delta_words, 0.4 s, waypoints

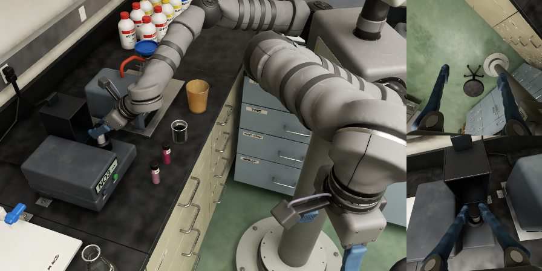R -312 751 789, -68 70 24, 33 0 94, 23. L 185 523 271, 0 100 0, -17 0 99, 124. Camera 890, 0 70 71, 100 -1 0

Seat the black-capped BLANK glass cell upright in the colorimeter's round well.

R down 1 tipaway 0 open 26 L right 0
